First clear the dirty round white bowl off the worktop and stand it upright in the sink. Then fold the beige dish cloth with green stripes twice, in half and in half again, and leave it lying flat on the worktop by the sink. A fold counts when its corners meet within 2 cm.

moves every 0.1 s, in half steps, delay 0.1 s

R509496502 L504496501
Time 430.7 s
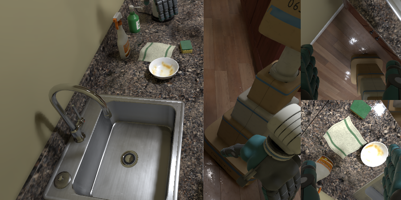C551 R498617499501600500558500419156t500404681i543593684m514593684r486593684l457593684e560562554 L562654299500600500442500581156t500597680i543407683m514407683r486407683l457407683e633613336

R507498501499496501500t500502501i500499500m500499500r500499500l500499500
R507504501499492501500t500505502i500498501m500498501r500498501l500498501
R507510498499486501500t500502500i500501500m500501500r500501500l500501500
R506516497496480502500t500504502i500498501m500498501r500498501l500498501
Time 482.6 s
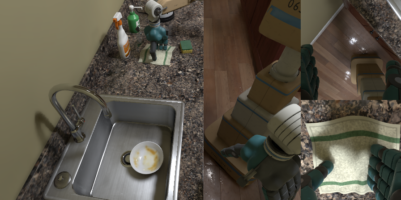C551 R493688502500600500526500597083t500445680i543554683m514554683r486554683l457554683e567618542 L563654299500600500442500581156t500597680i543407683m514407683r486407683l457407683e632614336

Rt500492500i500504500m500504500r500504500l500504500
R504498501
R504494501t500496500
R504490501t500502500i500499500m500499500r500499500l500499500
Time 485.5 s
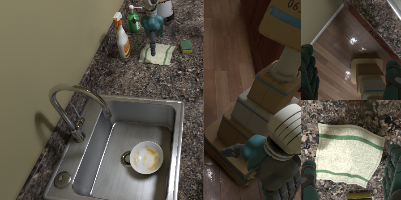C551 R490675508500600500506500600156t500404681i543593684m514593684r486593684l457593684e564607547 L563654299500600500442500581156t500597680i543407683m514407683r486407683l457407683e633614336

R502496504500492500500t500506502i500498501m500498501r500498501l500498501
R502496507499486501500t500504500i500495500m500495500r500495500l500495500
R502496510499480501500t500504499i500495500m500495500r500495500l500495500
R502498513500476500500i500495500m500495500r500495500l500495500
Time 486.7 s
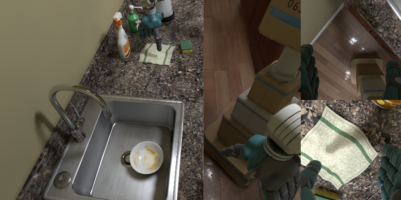C551 R488677517500600500450500587131t500420681i543576683m514576683r486576683l457576683e565604550 L563654299500600500442500581156t500597680i543407683m514407683r486407683l457407683e633614336

R499498516499468501500t500510499i500488500m500488500r500488500l500488500
R499498516499468501500t500510500i500489500m500489500r500489500l500489500
R499498518501470501500t500511500i500488500m500488500r500488500l500488500
R498498520501470501500t500512500i500488500m500488500r500488500l500488500
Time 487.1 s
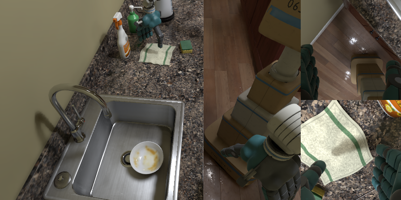C551 R487677520500600499433501574109t500429681i543564684m514564684r486564684l457564684e565604550 L563654299500600500442500581156t500597680i543407683m514407683r486407683l457407683e633614336

R498498520500470500500t500511500i500488500m500488500r500488500l500488500
R501498520500470500500t500511500i500488500m500488500r500488500l500488500
R502498518501470501500t500511500i500490500m500490500r500490500l500490500
R502498518501468501500t500511500i500488500m500488500r500488500l500488500
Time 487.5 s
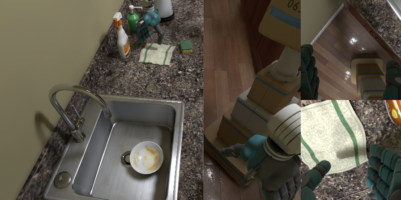C551 R486678524500600499417501556083t500441681i543550684m514550684r486550684l457550684e565603551 L563654299500600500442500581156t500597680i543407683m514407683r486407683l457407683e633614336

R499498516500468500500t500512500i500495500m500495500r500495500l500495500
R499500516500470500500t500512500i500492500m500492500r500492500l500492500
R499498516501470501500t500512500i500494500m500494500r500494500l500494500
R501498517501472501500t500512500i500489500m500489500r500489500l500489500
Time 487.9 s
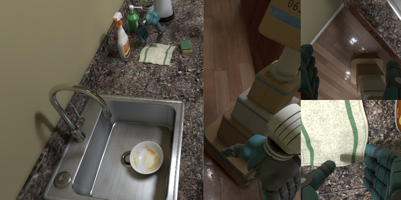C551 R486679527501600500406501535063t500452681i543541684m514541684r486541684l457541684e565602551 L563654299500600500442500581156t500597680i543407683m514407683r486407683l457407683e633614336

R501496517500474500500t500512500i500494500m500494500r500494500l500494500
R502496513500480500500t500511500i500494500m500494500r500494500l500494500
R503496508500486503500t500506500i500495500m500495500r500495500l500495500
R503496506500492503500i500499500m500499500r500499500l500499500
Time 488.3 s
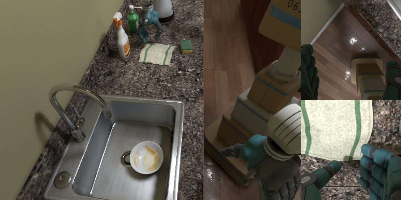C551 R485679531501600500402501517042t500464681i543532684m514532684r486532684l457532684e565602551 L563654299500600500442500581156t500597680i543407683m514407683r486407683l457407683e633614336

Rt500506498i500497499m500497499r500497499l500497499
R504494501500500500500t500503500i500498500m500498500r500498500l500498500
Rt500504499
Rt500506498i500497499m500497499r500497499l500497499
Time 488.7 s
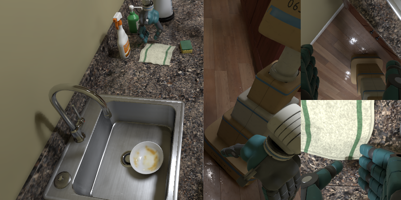C551 R485679531500600500401500515035t500468680i543529683m514529683r486529683l457529683e566601552 L563654299500600500442500581156t500597680i543407683m514407683r486407683l457407683e633614336

R504498498t500500501i500499500m500499500r500499500l500499500
R504504498t500499500
R503506500t500498501
R503506500i500501500m500501500r500501500l500501500
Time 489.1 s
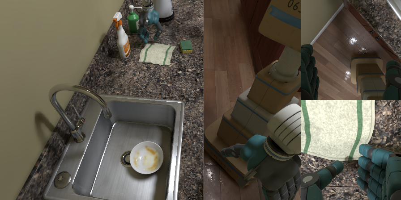C551 R485680531500600500401500515033t500469680i543528683m514528683r486528683l457528683e566602552 L563654299500600500442500581156t500597680i543407683m514407683r486407683l457407683e633614336

R503506500
R504506498
R504506498
R503506500
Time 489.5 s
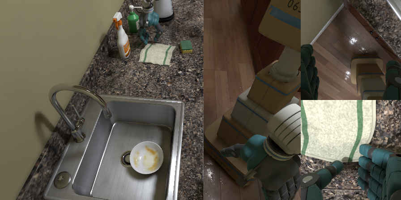C551 R485683531500600500401500515034t500469680i543529683m514529683r486529683l457529683e566604551 L563654299500600500442500581156t500597680i543407683m514407683r486407683l457407683e633614336

R503506500
R503506500
R506506500
R506506500
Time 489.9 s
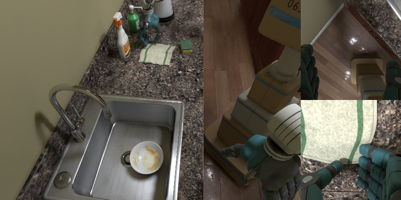C551 R485685531500600500401500515034t500469680i543529683m514529683r486529683l457529683e566606550 L563654299500600500442500581156t500597680i543407683m514407683r486407683l457407683e633614336

R506506500
R503504500
R503504500
R506506500
